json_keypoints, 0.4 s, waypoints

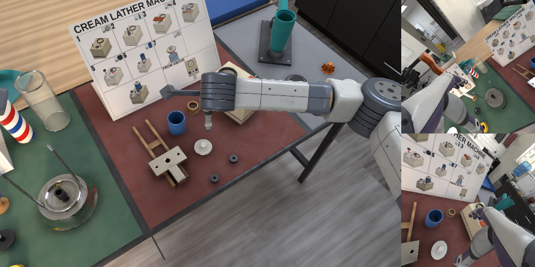R 626 -200 150, 1 0 -100, 82 -57 0, 96, tips 15 -8 123, 21 106 123, 4 110 122, -13 115 117, -28 112 97. L 564 234 408, 0 0 -100, -100 0 0, 96, tips 15 12 123, 21 -106 124, 4 -106 125, -13 -107 122, -28 -104 102. Camera 227 82 794, 45 -29 -84, -54 -84 0
{"right": {"points": [625.7, -200.0, 270.3, 578.7, -166.9, 150.1, 674.2, -232.8, 150.6], "thumb": [15.2, -8.4, 122.5], "index": [20.9, 105.8, 122.6], "middle": [4.1, 110.0, 121.7], "ring": [-12.5, 114.6, 116.8], "little": [-28.1, 111.9, 96.9]}, "left": {"points": [564.1, 233.6, 528.3, 506.0, 233.5, 408.3, 622.0, 233.7, 408.2], "thumb": [15.0, 12.0, 123.1], "index": [21.1, -105.6, 124.2], "middle": [4.0, -106.2, 125.3], "ring": [-12.6, -106.9, 121.5], "little": [-28.2, -104.4, 102.2]}}

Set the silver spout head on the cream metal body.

{"right": {"points": [617.8, -132.3, 245.2, 589.3, -81.9, 125.1, 646.1, -183.1, 125.3], "thumb": [15.2, -20.1, 118.7], "index": [20.9, 113.4, 119.7], "middle": [4.1, 114.2, 120.7], "ring": [-12.6, 115.3, 117.0], "little": [-28.1, 112.1, 96.9]}, "left": {"points": [564.0, 233.4, 528.4, 506.0, 233.2, 408.4, 622.0, 233.3, 408.4]}}
